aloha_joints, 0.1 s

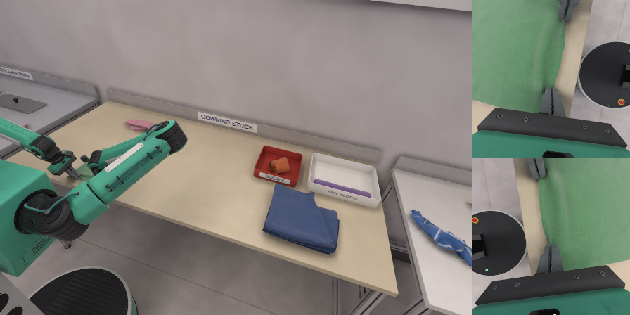R joints 112 29 -124 133 -109 46 20, 419 -45 17, 19 30 -94, 98 -2 19, 3. L joints 102 47 -114 136 -108 56 0, 423 114 17, 18 -30 -93, -98 3 -20, 2. Torso joints 530. Base. Camera -243 -822 901, 76 17 -62, 27 -96 7
[1.774, 0.823, -1.992, 2.379, -1.889, 0.975, 0.002, 0.02, 1.955, 0.507, -2.158, 2.327, -1.910, 0.810, 0.340, 0.03, 0.530, 0.000, 0.000, 0.000]

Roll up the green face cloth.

[1.813, 0.805, -1.985, 2.312, -1.670, 0.981, -0.112, 0.02, 1.985, 0.515, -2.148, 2.266, -1.651, 0.778, 0.155, 0.02, 0.530, 0.000, 0.000, 0.000]
